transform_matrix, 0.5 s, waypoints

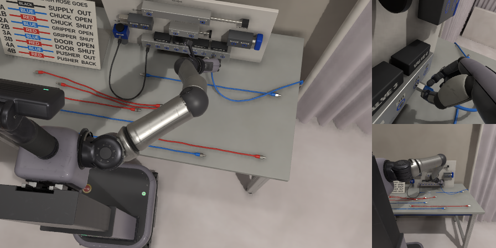R 540 -442 860, 57 -4 -82, -6 -100 0, 3, tips 13 28 104, 14 49 104, 6 37 59, -8 35 53. Base. Camera -178 -425 2281, 30 4 -95, 9 -100 -2
matrix: 0.817 -0.063 0.573 0.540 -0.051 -0.998 -0.037 -0.442 0.574 0.001 -0.819 0.860; gripper: 0.003; thumb: 0.013 0.028 0.104; index: 0.014 0.049 0.104; middle: 0.006 0.037 0.059; ring: -0.008 0.035 0.053
base: 0.000 0.000 0.000

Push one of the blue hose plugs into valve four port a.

matrix: 0.805 -0.085 0.587 0.536 -0.070 -0.996 -0.049 -0.440 0.589 -0.001 -0.808 0.855; gripper: 0.012; thumb: 0.013 0.022 0.105; index: 0.012 0.057 0.105; middle: 0.006 0.037 0.062; ring: -0.008 0.034 0.055
